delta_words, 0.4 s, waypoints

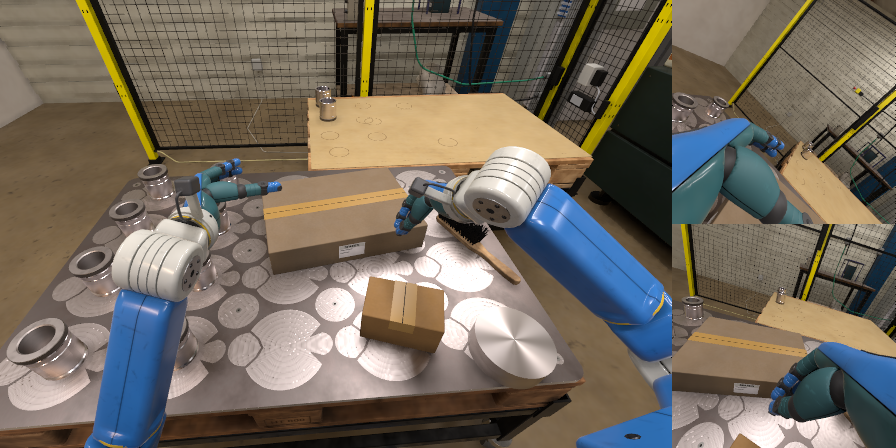R 120 376 407, -41 91 6, 17 1 98, 0, tips 16 43 125, 21 57 125, 4 51 126. L -142 287 440, 69 13 72, 73 -9 -68, 96, tips 15 12 123, 21 -106 124, 4 -106 125. Base. Head -5 42. Camera 1207, 0 67 74, 100 0 0

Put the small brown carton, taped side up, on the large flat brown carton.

R down 17 open 1t500502499i500495500m500499499 L right 1 down 18 B500500500
